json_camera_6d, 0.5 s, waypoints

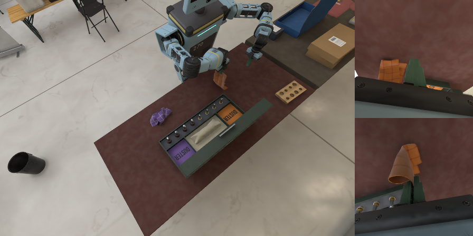R 347 -364 1324, 24 33 91, 76 -65 4, 3. L 571 -434 1359, -12 58 80, 61 68 -41, 0. Base. Camera 2036, -9 -45 -89
{"right": {"position": [0.347, -0.364, 1.324], "rotation": [-0.603, -0.687, 0.406, 0.762, -0.647, 0.036], "gripper": 0.003}, "left": {"position": [0.571, -0.434, 1.359], "rotation": [0.786, -0.440, 0.435, 0.607, 0.683, -0.406], "gripper": 0.000}, "base": [0.000, 0.000, 0.000]}

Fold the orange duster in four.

{"right": {"position": [0.319, -0.328, 1.342], "rotation": [-0.603, -0.687, 0.406, 0.726, -0.683, -0.079], "gripper": 0.000}, "left": {"position": [0.571, -0.434, 1.359], "rotation": [0.782, -0.442, 0.439, 0.611, 0.684, -0.399], "gripper": 0.000}, "base": [0.000, 0.000, 0.000]}
